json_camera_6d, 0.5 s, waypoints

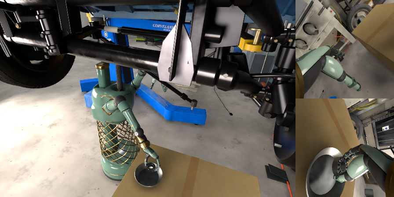R 21 377 915, -12 98 16, 89 18 -42, 44, tips 12 9 104, 18 65 105, 4 66 105. L 70 -64 1113, -1 87 49, -92 -20 34, 81, tips 13 10 103, 18 -89 104, 3 -89 105. Camera 1462, 1 -87 -48
{"right": {"position": [0.021, 0.377, 0.915], "rotation": [0.442, -0.091, 0.893, 0.889, 0.180, -0.421], "gripper": 0.044, "thumb": [0.012, 0.009, 0.104], "index": [0.018, 0.065, 0.105], "middle": [0.004, 0.066, 0.105]}, "left": {"position": [0.070, -0.064, 1.113], "rotation": [-0.397, 0.444, -0.803, -0.918, -0.200, 0.343], "gripper": 0.081, "thumb": [0.013, 0.010, 0.103], "index": [0.018, -0.089, 0.104], "middle": [0.003, -0.089, 0.105]}}

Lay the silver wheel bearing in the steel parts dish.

{"right": {"position": [0.006, 0.385, 0.908], "rotation": [0.441, -0.087, 0.893, 0.889, 0.184, -0.420], "gripper": 0.030, "thumb": [0.012, 0.029, 0.102], "index": [0.017, 0.054, 0.103], "middle": [0.004, 0.060, 0.104]}, "left": {"position": [0.069, -0.064, 1.113], "rotation": [-0.397, 0.443, -0.804, -0.918, -0.199, 0.344], "gripper": 0.081, "thumb": [0.013, 0.010, 0.103], "index": [0.018, -0.089, 0.104], "middle": [0.003, -0.089, 0.105]}}
